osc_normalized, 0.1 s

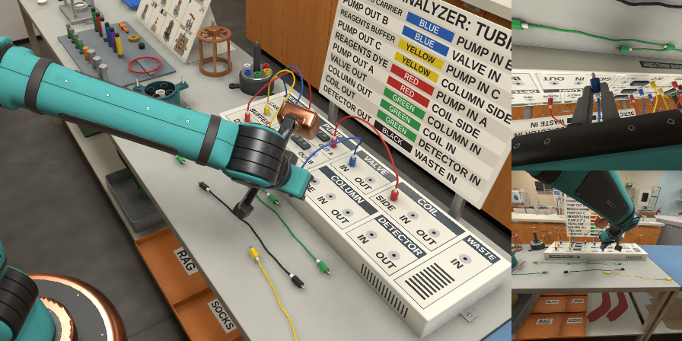R 603 -347 126, 59 21 -78, -33 94 0, 13. Camera 105 -848 769, 48 59 -65, 78 -63 0

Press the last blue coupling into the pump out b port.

[0.055, 0.079, 0.005, 0.009, -0.044, -0.081, 1.00]
